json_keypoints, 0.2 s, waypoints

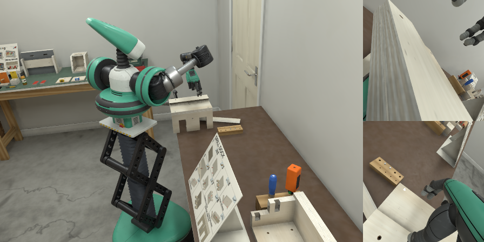R 445 -137 242, 12 1 -99, -60 -79 -8, 79, tips 15 0 125, 24 94 125, 6 94 125, -10 41 66, -22 39 60. L 391 -126 105, -71 -70 -4, -70 71 -2, 13, tips 13 -30 124, 21 -58 125, 4 -58 125, -13 -58 121, -28 -56 110. Base. Camera -924 -1190 971, 66 58 -48, 63 -78 -8
{"right": {"points": [430.7, -138.6, 361.2, 474.6, -97.7, 246.1, 415.1, -176.4, 238.1], "thumb": [15.2, 0.0, 124.7], "index": [23.9, 93.8, 125.2], "middle": [6.1, 94.1, 125.1], "ring": [-9.8, 40.6, 66.0], "little": [-21.7, 38.9, 59.6]}, "left": {"points": [475.9, -41.4, 110.6, 379.0, -113.9, 105.1, 402.1, -137.3, 105.7], "thumb": [13.4, -29.8, 124.1], "index": [21.1, -57.7, 125.4], "middle": [3.8, -57.7, 124.6], "ring": [-12.6, -58.0, 120.9], "little": [-28.3, -55.9, 109.6]}, "base": [0.0, 0.0, 0.000]}

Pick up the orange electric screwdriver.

{"right": {"points": [431.7, -194.0, 363.7, 469.3, -149.4, 247.8, 419.0, -234.2, 241.0], "thumb": [15.4, 0.4, 124.7], "index": [24.0, 93.7, 125.2], "middle": [6.2, 94.9, 124.9], "little": [-21.5, 38.9, 59.7]}, "left": {"points": [475.9, -41.8, 112.2, 383.7, -118.9, 105.4, 397.7, -133.1, 105.6], "thumb": [17.7, -67.8, 106.1], "index": [20.4, -41.7, 118.5], "middle": [4.5, -47.5, 119.7], "ring": [-11.9, -54.8, 119.7], "little": [-26.8, -51.8, 108.4]}, "base": [0.1, 0.1, 0.000]}
